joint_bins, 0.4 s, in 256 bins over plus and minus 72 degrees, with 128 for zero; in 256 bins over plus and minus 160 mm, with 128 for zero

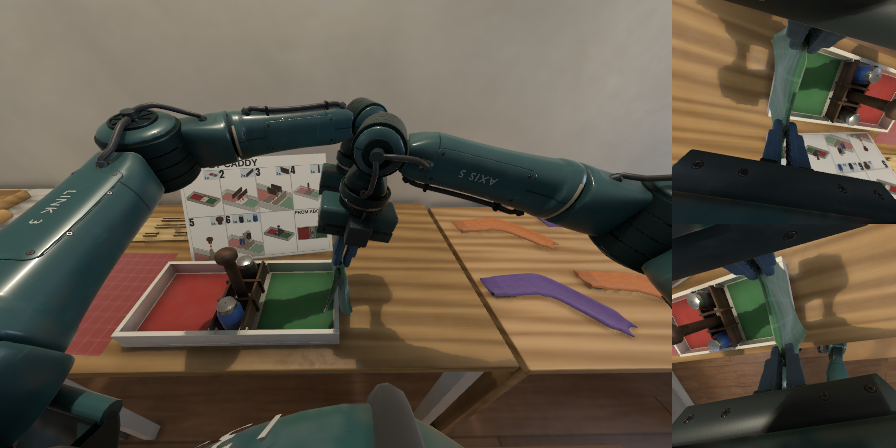R joints 94 12 -80 99 -84 88 -104, 390 61 215, 1 20 -98, 20 -96 -20, 7. L joints 102 17 -94 78 101 -103 -107, 490 86 213, -9 18 -98, -21 96 20, 7. Torso joints 346. Base. Camera 114 17 507, 78 16 -61, 20 -98 0

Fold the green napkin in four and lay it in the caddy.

126 114 129 119 125 119 133 15 139 141 113 141 133 129 124 2 126 128 128 128
